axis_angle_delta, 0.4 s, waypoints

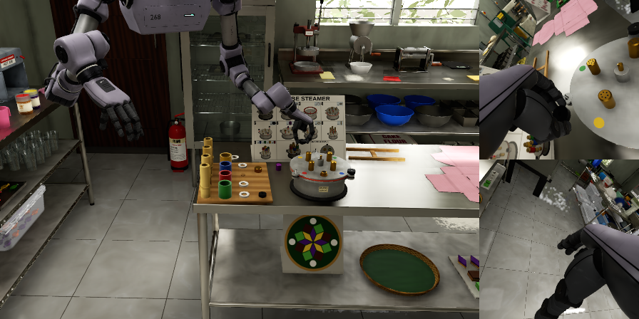R 481 -310 414, 0 0 -100, 82 57 0, 96, tips 15 -12 123, 26 105 124, 5 106 125, -16 106 122, -40 102 103. L 269 446 158, 1 0 -100, -23 -97 0, 23, tips 15 -28 124, 22 -66 125, 5 -67 125, -12 -43 56, -28 -40 51. Base. Camera 1518 -524 806, -79 43 -43, 48 88 0

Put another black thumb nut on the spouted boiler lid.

right position: 0.0 0.0 0.0; thumb: 0.0 0.0 0.0; index: 0.0 0.0 0.0; ring: 0.0 0.0 0.0
left position: 1.1 2.8 0.2; rotation: -0.01 0.01 1.00 18.2; gripper: 0.8; thumb: 0.1 -0.9 -0.2; index: 0.0 0.6 -0.1; middle: 0.0 0.5 -0.1; ring: 0.0 0.0 0.0; little: 0.0 0.0 0.0
base: 0.0 0.0 0.0
